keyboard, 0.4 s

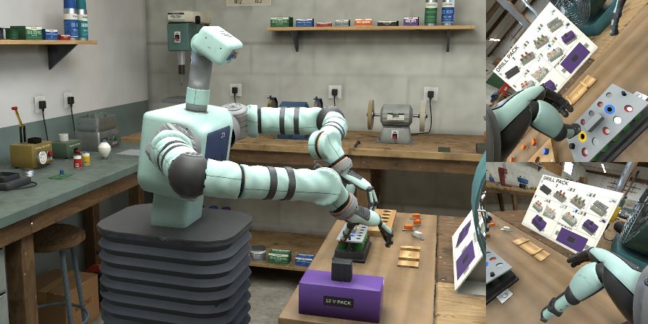R 281 444 1405, 7 86 50, 99 0 -14, 81, tips 13 -10 103, 18 89 104, 3 90 105. L 308 440 1625, 2 100 -3, -94 3 34, 23, tips 12 -21 104, 18 -57 105, 4 -57 105. Base. Camera 542, 0 18 98, 100 0 0

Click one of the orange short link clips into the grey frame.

L> d58 f9 w61 e11
